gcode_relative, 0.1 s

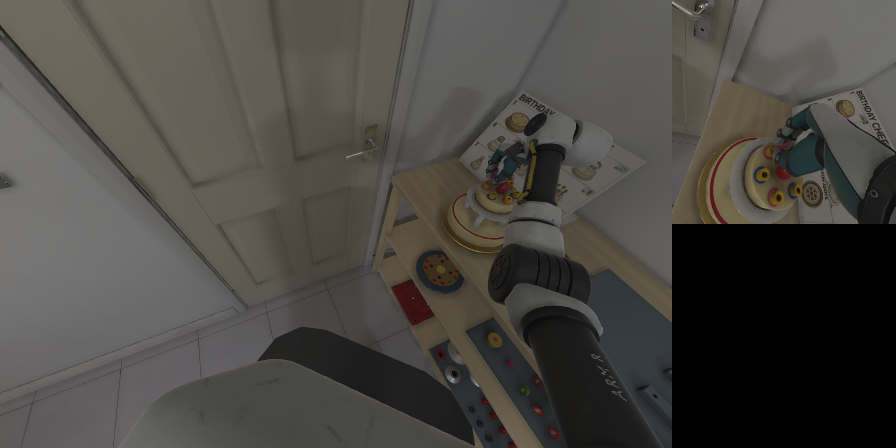R 710 -197 212, 5 4 -100, 91 40 6, 6, tips 15 34 124, 24 54 125, 6 57 125, -10 41 64, -21 40 58. Base. Camera 62 24 695, 55 22 -80, 37 -93 0

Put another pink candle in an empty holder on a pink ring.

G91 G1 X0.1 Y-0.8 Z2.5 A0.0 B0.0 C0.0 S15.4
M100 (thumb) 0.0 1.8 0.0
